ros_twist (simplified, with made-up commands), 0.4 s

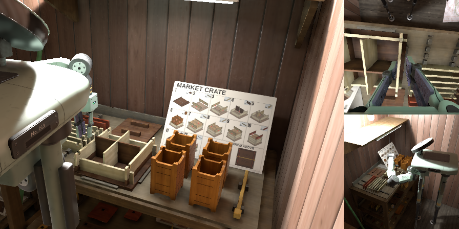R 496 -8 150, 0 0 -100, 7 100 0, 22. Base. Camera -379 -470 663, 90 15 -41, 19 -98 6

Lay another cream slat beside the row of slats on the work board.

twist: {linear: {x: -0.007, y: -0.015, z: -0.044}, angular: {x: 0.01, y: 0.00, z: -0.17}}
gripper: {position: 0.022}
cmd_vel: {linear: {x: 0.000, y: 0.000}, angular: {z: 0.000}}
